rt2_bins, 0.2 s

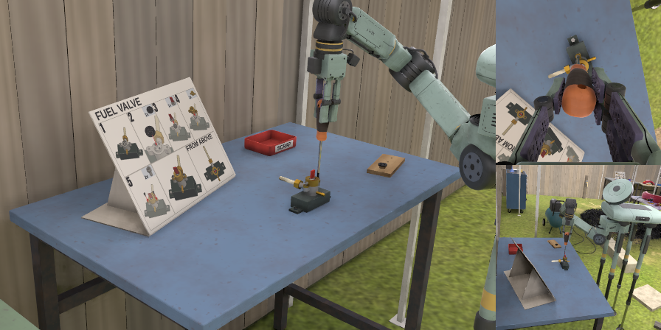R 560 222 237, 0 0 -100, -96 27 0, 32. Base. Camera -384 1311 631, 70 -63 -35, -66 -75 3

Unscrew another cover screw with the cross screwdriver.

0 128 128 129 128 128 130 255 128 128 128
